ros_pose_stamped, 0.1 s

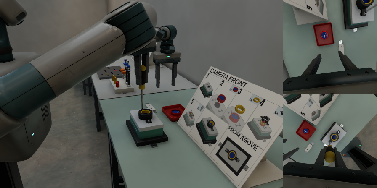R 484 200 224, 0 0 -100, -70 -72 0, 29. L 616 397 137, 0 0 -100, -97 -26 0, 75. Base. Camera 449 -659 511, 3 93 -37, 100 -4 -1
right_pose: {position: {x: 0.4843, y: 0.1999, z: 0.2235}, orientation: {x: -0.927, y: 0.376, z: -0.001, w: 0.002}}
right_gripper: {position: 0.0291}
left_pose: {position: {x: 0.6155, y: 0.3966, z: 0.1366}, orientation: {x: -0.793, y: 0.609, z: 0.000, w: 0.001}}
left_gripper: {position: 0.0748}
base: {forward: 0.0000, left: 0.0000, turn_left: 0.000}

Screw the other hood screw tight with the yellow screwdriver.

right_pose: {position: {x: 0.4845, y: 0.2011, z: 0.2206}, orientation: {x: -0.768, y: 0.640, z: -0.001, w: 0.001}}
right_gripper: {position: 0.0195}
left_pose: {position: {x: 0.6159, y: 0.3966, z: 0.1364}, orientation: {x: -0.793, y: 0.610, z: 0.001, w: 0.001}}
base: {forward: 0.0001, left: 0.0000, turn_left: 0.000}
